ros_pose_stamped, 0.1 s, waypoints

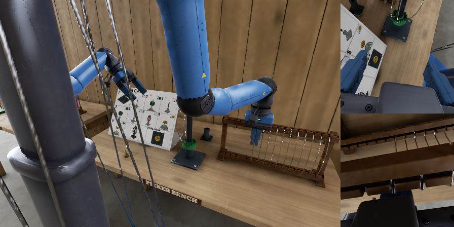R 393 -424 899, 0 0 -100, -6 -100 0, 5. L 353 83 1057, 6 -67 -74, -100 -9 0, 94. Base. Camera -331 -381 1309, 84 38 -40, 40 -92 -3
right_pose: {position: {x: 0.3930, y: -0.4237, z: 0.8991}, orientation: {x: -1.000, y: 0.028, z: 0.001, w: 0.002}}
right_gripper: {position: 0.0050}
left_pose: {position: {x: 0.3534, y: 0.0829, z: 1.0566}, orientation: {x: 0.689, y: -0.629, z: 0.265, w: 0.243}}
left_gripper: {position: 0.0940}
base: {forward: 0.0000, left: 0.0000, turn_left: 0.000}

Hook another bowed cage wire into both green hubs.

right_pose: {position: {x: 0.3933, y: -0.4238, z: 0.9136}, orientation: {x: -1.000, y: 0.028, z: 0.001, w: 0.002}}
right_gripper: {position: 0.0000}
left_pose: {position: {x: 0.3538, y: 0.0824, z: 1.0565}, orientation: {x: 0.691, y: -0.628, z: 0.265, w: 0.242}}
base: {forward: 0.0000, left: 0.0003, turn_left: 0.000}
